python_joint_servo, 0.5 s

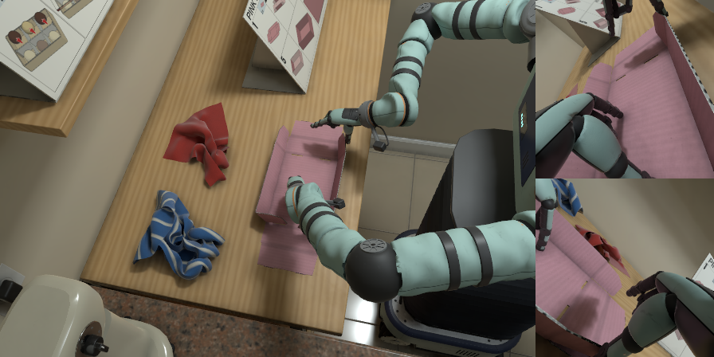R joints 51 42 -69 121 37 -113 126, 470 -108 55, 34 -4 -94, 93 -11 34, 61, tips 13 -11 103, 13 88 104, 5 37 62. L joints 90 44 -111 87 106 -17 -3, 518 75 10, 1 -1 -100, -49 87 -1, 60, tips 13 11 102, 13 -87 104, 6 -37 63. Torso joints 286. Base. Camera 384 588 1038, 19 -47 -86, -97 -22 -9
right.servo_j([0.890, 0.724, -1.202, 2.105, 0.643, -1.967, 2.207])
right.gripper.move(0.061)
right.move_thumb(0.013, -0.011, 0.103)
right.move_index(0.013, 0.088, 0.104)
right.move_middle(0.005, 0.037, 0.062)
left.servo_j([1.563, 0.772, -1.932, 1.527, 1.842, -0.292, -0.050])
left.gripper.move(0.060)
left.move_thumb(0.013, 0.011, 0.102)
left.move_index(0.013, -0.087, 0.104)
left.move_middle(0.006, -0.037, 0.063)
torso.move(0.286)
base.move(0.000, 0.000, 0.000)

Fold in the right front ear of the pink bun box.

right.servo_j([1.006, 0.535, -1.205, 1.855, 0.662, -1.916, 2.163])
right.gripper.move(0.060)
right.move_thumb(0.012, -0.010, 0.103)
right.move_index(0.013, 0.089, 0.104)
right.move_middle(0.005, 0.036, 0.063)
left.servo_j([1.549, 0.762, -1.935, 1.514, 1.839, -0.290, -0.056])
left.gripper.move(0.045)
left.move_thumb(0.015, 0.006, 0.103)
left.move_index(0.015, -0.074, 0.107)
left.move_middle(0.006, -0.037, 0.062)
